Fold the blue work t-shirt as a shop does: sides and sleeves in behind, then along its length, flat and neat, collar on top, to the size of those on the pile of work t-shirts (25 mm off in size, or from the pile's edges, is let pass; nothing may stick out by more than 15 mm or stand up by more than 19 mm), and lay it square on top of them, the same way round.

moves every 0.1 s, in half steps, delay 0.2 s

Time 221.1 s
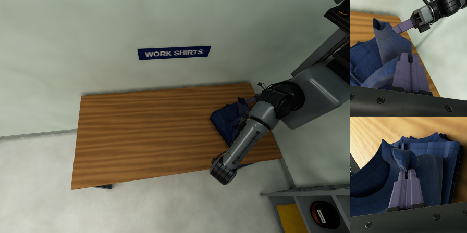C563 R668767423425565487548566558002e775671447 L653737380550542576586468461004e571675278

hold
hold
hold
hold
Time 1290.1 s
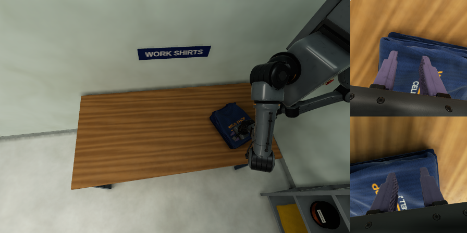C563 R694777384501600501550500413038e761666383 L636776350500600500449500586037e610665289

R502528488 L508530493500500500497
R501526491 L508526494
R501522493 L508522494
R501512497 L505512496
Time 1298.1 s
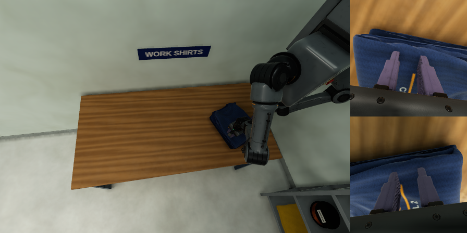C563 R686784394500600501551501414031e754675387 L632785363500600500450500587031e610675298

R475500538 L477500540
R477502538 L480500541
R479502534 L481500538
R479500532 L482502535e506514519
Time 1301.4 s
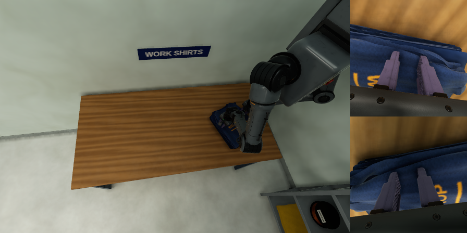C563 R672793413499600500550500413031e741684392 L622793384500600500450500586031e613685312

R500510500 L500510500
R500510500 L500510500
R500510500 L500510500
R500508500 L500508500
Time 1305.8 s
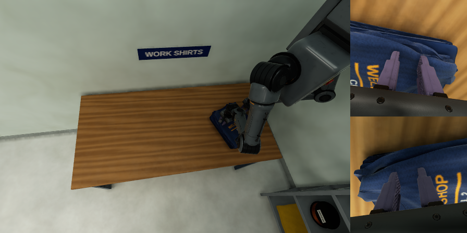C563 R670786416500600500550500413031e743684394 L620786388500600500450500586031e610685312

R483498527 L487498527
R482500525 L489502526498500501500
R482500525 L488502529
R484502524 L490500528
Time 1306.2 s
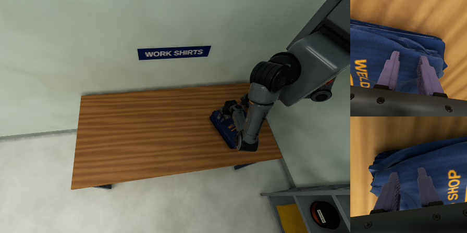C563 R666785422501600500550500413031e740686396 L617785394500600500450500586031e609687316

R485502521 L490500523
R486500519 L491500519
R489500515 L491500519
R493500509
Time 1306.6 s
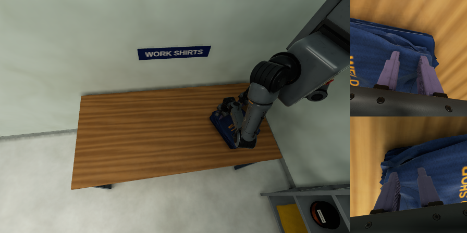C563 R663785427501600500550500413031e736688398 L615785399499600499450500586031e609689320

hold
hold
hold
R500504500 L501504502
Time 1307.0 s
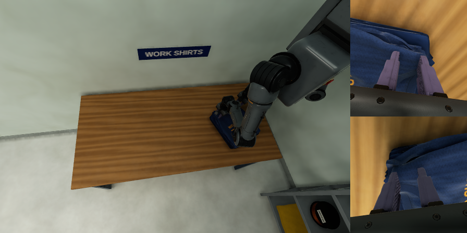C563 R662785428501600500550500413031e735689398 L615785401499600499450500586031e609689321

R500508500 L500506500
R500508500 L500508500
R500510500 L500510500
R500512500 L501512502
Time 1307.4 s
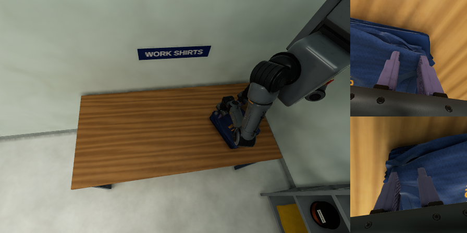C563 R662786428501600500550500413031e735689398 L615786401499600499450500586031e610689321

R500512500 L499512503
R500512500 L498512501502502499500
R500512500e490502491 L500512500e514500503
R498512501 L500512500e513502505
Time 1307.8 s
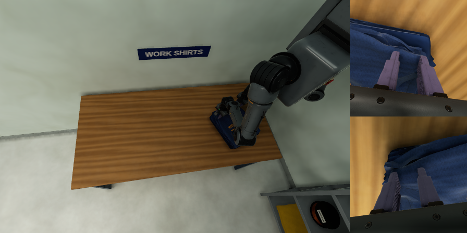C563 R662789428501600500550500413031e733689398 L615789401500600500450500587031e610690323

R499512498 L501512502
R501512502 L498512501
R500510500 L500510500
R500510500 L500508500
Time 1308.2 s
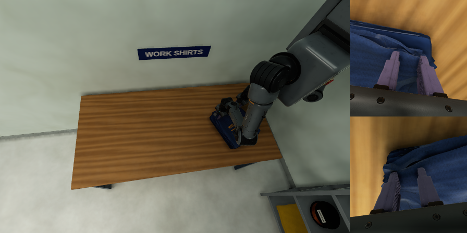C563 R662791428501600500550500413031e732690397 L615791401500600500450500587031e612690324

R498508501 L498506501
L500504500
hold
hold
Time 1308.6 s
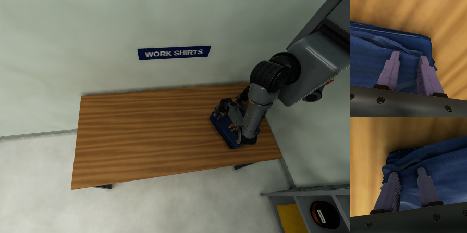C563 R661793428501600500550500413031e731690397 L614793401500600500450500587031e612690324

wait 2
R502504499 L500504500
R502508499 L500510500
R500510500 L500512500
R498510501 L500510500
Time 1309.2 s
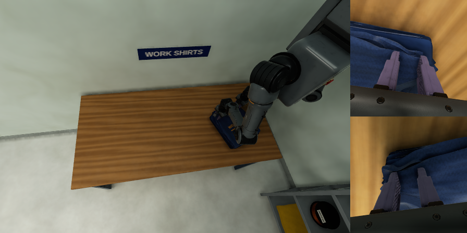C563 R662794428501600500550500413031e730690397 L615794401500600500450500587031e613691325

R500510500 L500508500
R500510500 L500508500
R500510500
R500510500 L500506500
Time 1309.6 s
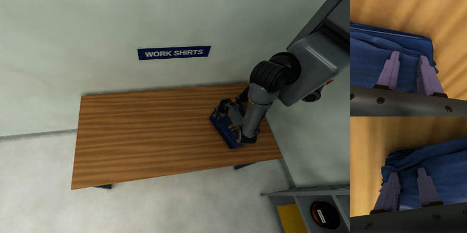C563 R661795428501600500550500413031e729690397 L615795401500600500450500587031e613691326

R502508499501500502500 L500508500
R502508499 L499508498
hold
R500510500 L499508498500500500500
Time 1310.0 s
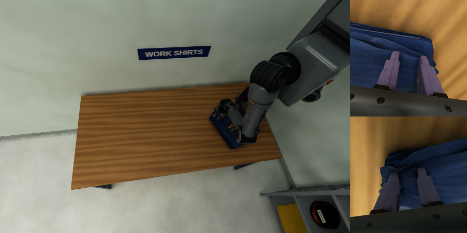C563 R661796428500600500550500413031e729690397 L615795401500600500450500587031e613691326

hold
R502508499
L499510498
hold
L499508498
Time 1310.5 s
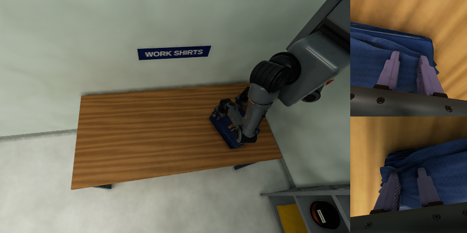C563 R661796428500600500550500413031e729690397 L614796401501600499450501587031e613691326

hold
hold
R502510499 L499510498
hold
hold
hold
L499512498
hold
L499510498
hold
R502508499
hold
R502510499
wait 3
R502496499 L501498497503500501500
R502484499 L501486497
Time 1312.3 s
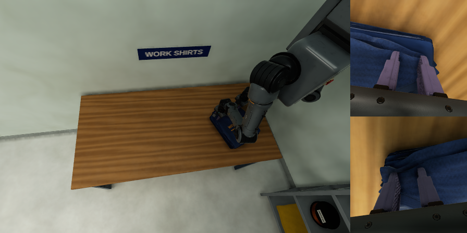C563 R661796428500600500550500413031e729690397 L614796401501600499450501587031e613691326

R502478499 L499480498
R500472500 L499474498
R499474498 L501474497502498499500
R501478497499502503500 L499478498504498498500
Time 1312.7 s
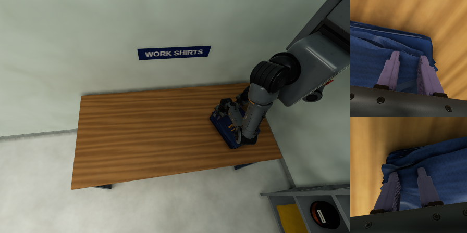C563 R661791428500600500550500413031e732690397 L615791401500600500450500587031e612690323

R504482498496502506500 L500482496504500494500
R508484499494500511500 L498486490507500491500
R516486496492500512500 L494486485508500488500
R521486494492500512500 L492486480507500486500
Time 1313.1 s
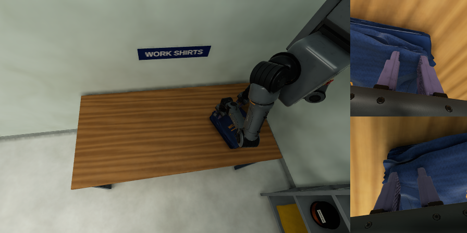C563 R662787428495600498550500413031e734687392 L614787400504600504450499586031e615688319

R524486496493500514500 L490488476507500486500
R531488496493500514500 L489490472508500488500
R532492493493500514500 L488492470508500488500
R530496494493500514500 L488494470507500486500e551486509
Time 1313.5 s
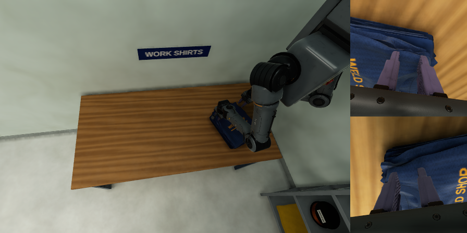C563 R668783427485599492549500413031e734682381 L612784395514598510450499586031e625683314

R530498494493500514500 L489496472507500486500e548490517
R531500492493500514500 L492500471507500486500
R530502490493500514500e479498487 L492502471507500486500
R529504490493500514500 L492502471507500486500
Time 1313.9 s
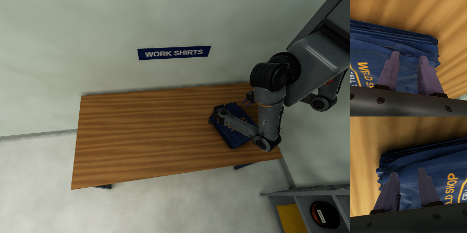C563 R675783425475596486549500413031e731679374 L610783388524596515450499586031e635681317

R531506492493500514500 L493504468507500486500
R533506491492500512500 L495508467507500486500
R532508489492500512500 L495510467507500486500
R532508489493500514500 L493508468507500486500
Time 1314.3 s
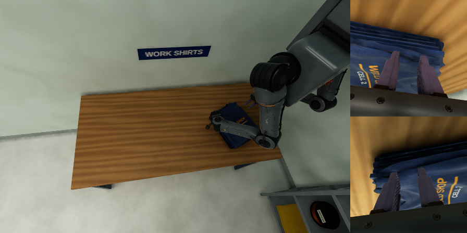C563 R682784423466592481549500413031e730680374 L609784381534592521449499586031e635682320

R532508489493500514500 L495508466507500486500
R532510489492500512500 L495510466508500488500
R530512490492500512500e512510525 L494510470508500488500
R529512490492500512500e511510526 L494512470505500487500
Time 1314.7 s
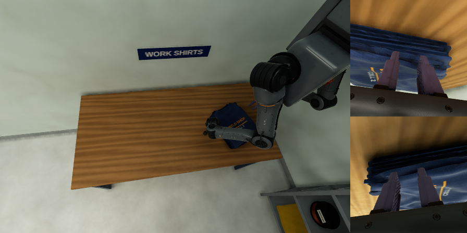C563 R689785421457587476549500413031e734681378 L607786374542587526449499586031e630684319

R527512491492500512500 L495512472505500487500
R527512491494498511500 L496512474508500488500
R525512492494498511500 L496512476506502489500e454506489
R522512491494500511500 L495512478506502489500e452504487
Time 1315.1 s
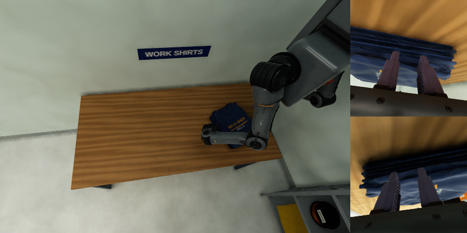C563 R695788419449581471550500413031e737683384 L607788367550581531449499586031e622686318

R519512494494500511500 L494512481506500489500e453504491
R517512495494500511500 L497512482506500489500e455504495
R516514496495500509500 L498514484504500490500e456504499
R511516495495500509500e513508538 L497516486505500491500e456506503
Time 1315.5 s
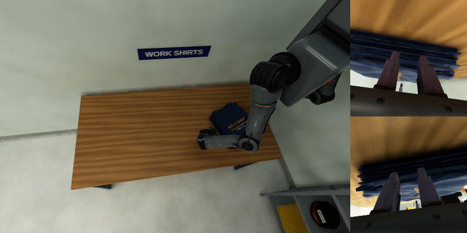C563 R699791417442575467549500413031e739685391 L606791363557575534449499586031e612687316

R511516495495500509500e516506543 L497516488505500491500e457506507
R513516499495500509500e513506542 L498516490505500491500e458506509
R510516498496500506500e506508541 L499514492504500494500e461504510
R507514497496500506500e501506534 L497512493502500495500e465502510
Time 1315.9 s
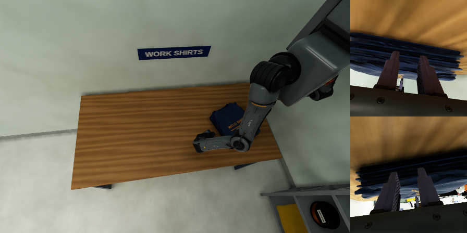C563 R702794416437569465549500413031e742686400 L605794360562569537449499586031e602688318

R506506498 L497506493
L497502499
R502500499
hold
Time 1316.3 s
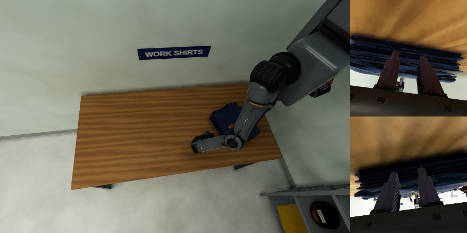C563 R703796416435567463549500413031e742687404 L605796359564567538449499586031e597689319

R498500501500500500505 L500498500500500500505
R498492501501500497500 L500492500499500503500
R500482500504498494512 L500482500498500505511e521488472
R501476497505500491500 L502476499497500508500e523480460
R497474497505500491515e520476455 L500474500495500509513e521476457
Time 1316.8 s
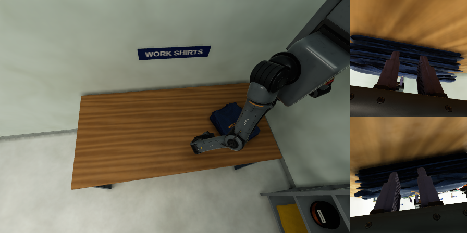C563 R703795416437568464549500413031e743686401 L605795359563568537449499586031e600687316

R496470500505500491500e522476459 L500470500493500509500e519476456
R496468500505500491507e512478456 L502468504493500509507e517474456
R495466498506500489500 L503466503494500511500
R493464499506500489507 L502464504494500511507
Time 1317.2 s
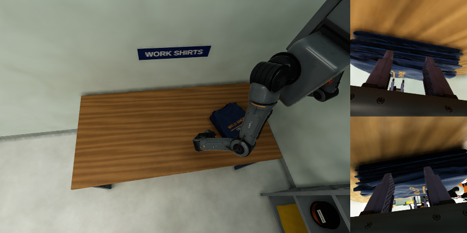C563 R702788416442574466550500413056e746681391 L605788359558574534450500586056e604682306

R496462500508500488500 L503462503494500511500
R496462500508500488506 L502462504495500513506
R492460497508500488500 L503460503493500514500
R493460499507500486505 L504458505492500512505
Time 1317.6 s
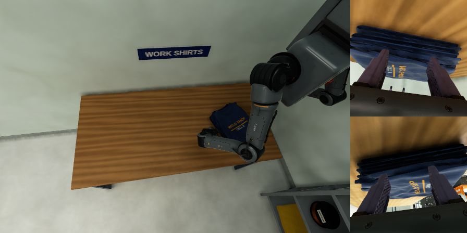C563 R701780416449581471550500413070e747675380 L605780360551581530450500586069e611676300

R493458499507500486500 L504458505492500512500
R493458499507500486504e492474460 L504458505493500514504
R492458497507500486500e488474460 L504458505493500514500
R490456497509500485504 L505456507491500515504
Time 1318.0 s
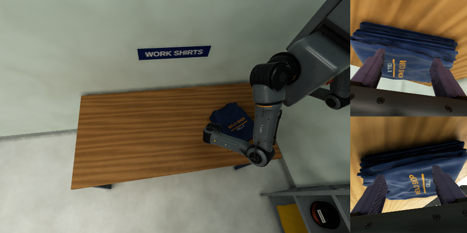C563 R700771415458587476550500414079e747669371 L606771361543587525450500586079e618671295

R488456498509500485500 L506456508491500515500e535478490
R490456497507500486503 L507456506491500515503
R490458497507500486500 L505458507493500514500
R490458497509500485503 L506458508493500514503
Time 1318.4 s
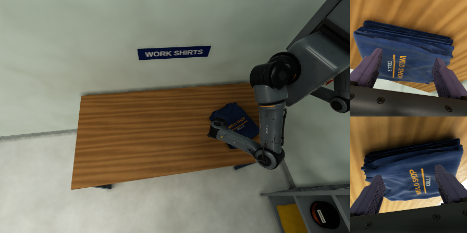C563 R698761415468593481550500413086e745663363 L607761362533593519450500586086e625665292

R488458496509500485500 L507458508493500514500
R490462497507500486500 L507460508493500514500
R496476500e523480497 L504476505495500509500
R498492501e560490530
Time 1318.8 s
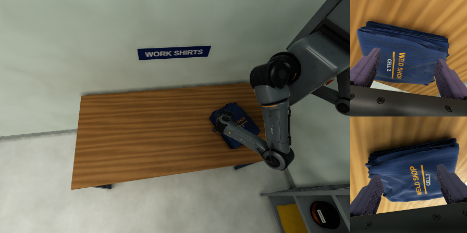C563 R695752414479597488550500413089e742656356 L608752364522597513450500586088e630661291

Re575494547
Re574494554 L500500500
Re569494558
Re564494562
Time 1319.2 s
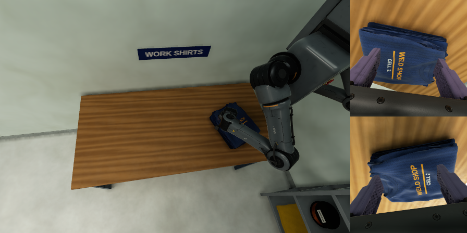C563 R695750414481597488550500413089e756654365 L609750364520597511450500586088e631660290

Re560494568
Re557492572
Re550492575
Re544494577
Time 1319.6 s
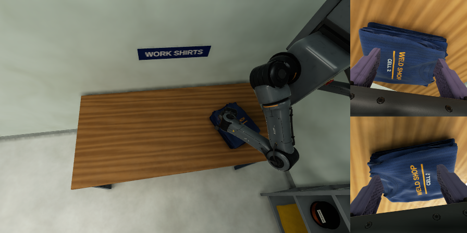C563 R695750414481597488550500413089e770653380 L609750364520597512450500586088e631660290

Re539494579
Re534494579
Re529494581
Re523494582
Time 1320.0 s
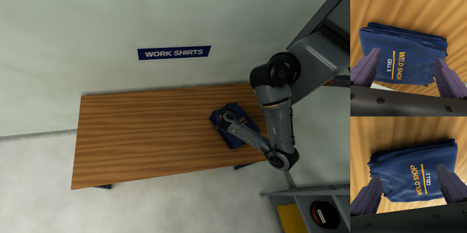C563 R695750414481597488550500413089e778652397 L609750364520597512450500586088e631660290

R498500501e516496580
Re510496578
Re507496575
Re504496572
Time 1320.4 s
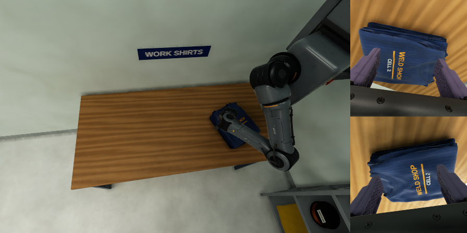C563 R695750414481597488550500413089e782651414 L609750364520597512450500586088e631660290

Re499496567
Re496496564
R497488499503498497500e493498551 L503490501497500503500e513492501
R493472499505500491504e493504525 L505474507495502509504e526482496
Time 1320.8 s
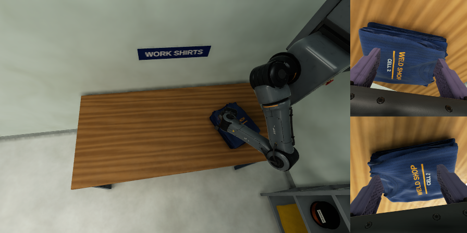C563 R695750414481597489550500413089e782650429 L609750364520597512450500586088e631660290

R492464497505500487500 L507466508495502513500e515466485
R490464496505500487500 L506464508493500514500e475460460
R492474497505500491500 L506472504e434474456
R496488500 L503486501497500503500e417494467
